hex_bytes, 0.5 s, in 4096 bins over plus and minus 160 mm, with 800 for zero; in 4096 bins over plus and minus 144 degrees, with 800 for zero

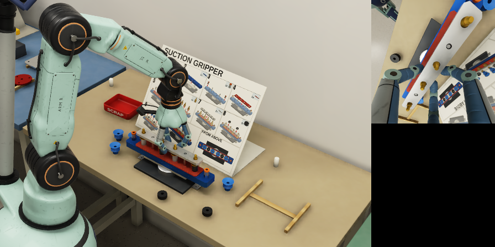R -26 1012 1317, 0 100 0, 61 0 79, 35, tips 0 -30 147, 19 13 145, -20 13 145. Base. Camera 1966, 1 58 82, 100 -2 0

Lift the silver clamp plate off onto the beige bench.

8037FF67F800800800DBD80080080081280380C7F37FA808800800800
